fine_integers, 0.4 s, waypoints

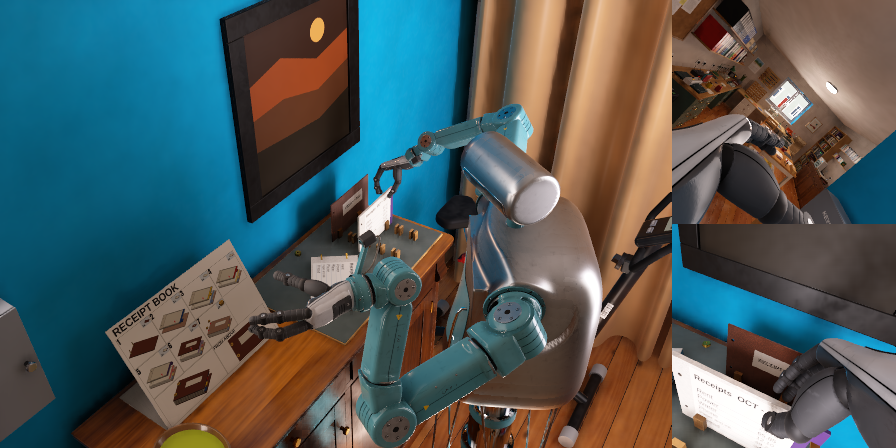R 341 -605 163, 22 37 -90, 89 -46 3, 24, tips 15 27 124, 21 66 125, 4 66 125. L 465 408 611, 99 -11 0, -11 -99 0, 96, tips 15 12 123, 21 -106 124, 4 -106 125. Base. Camera 229 1176 1339, 12 -80 -59, -99 -13 -3
34089,-60521,16269,-24476,-15093,-5851,2418,1530,2708,12437,2112,6629,12511,443,6622,12534,46474,40768,61106,21609,-1219,21620,9600,1513,1195,12310,2122,-10564,12425,409,-10617,12530,0,0,0

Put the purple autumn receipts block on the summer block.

34802,-59376,13453,-24484,-15095,-5854,1220,1540,3341,12438,2111,6022,12514,445,5852,12539,46480,40759,61109,21609,-1219,21622,9600,1512,1192,12311,2122,-10561,12426,409,-10614,12531,-1,-16,-1
